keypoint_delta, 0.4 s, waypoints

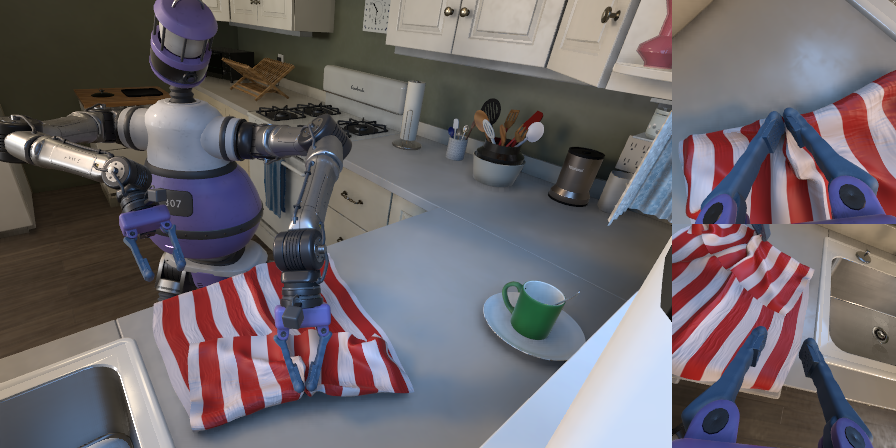R -302 447 586, 50 62 -61, -77 0 -63, 42. L -14 512 394, 10 81 -57, -98 0 -18, 2. Camera 1471, 3 49 87, 100 -7 0

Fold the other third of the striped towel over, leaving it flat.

R500500500 L502501498497498498506498500
